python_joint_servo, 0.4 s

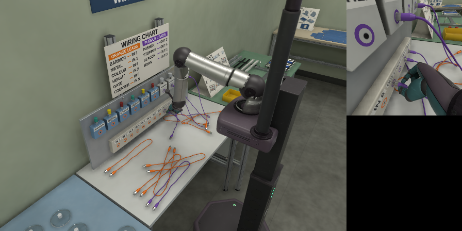R joints -11 76 -17 92 50 -24 61, 621 -103 82, 59 14 -79, 6 -99 -14, 1, tips 17 35 123, 16 59 124, 6 45 62, -10 43 55, -22 42 51. Torso joints 932. Base. Camera -254 1022 1055, 49 -66 -58, -80 -59 0
arm.servo_j([-0.199, 1.329, -0.300, 1.611, 0.879, -0.416, 1.060])
arm.gripper.move(0.001)
arm.move_thumb(0.017, 0.035, 0.123)
arm.move_index(0.016, 0.059, 0.124)
arm.move_middle(0.006, 0.045, 0.062)
arm.move_ring(-0.010, 0.043, 0.055)
arm.move_little(-0.022, 0.042, 0.051)
torso.move(0.932)
base.move(0.000, 0.000, 0.000)

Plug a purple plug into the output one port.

arm.servo_j([-0.211, 1.345, -0.320, 1.566, 0.923, -0.384, 1.029])
arm.gripper.move(0.000)
arm.move_thumb(0.021, 0.061, 0.112)
arm.move_index(0.021, 0.033, 0.112)
arm.move_little(-0.021, 0.041, 0.051)
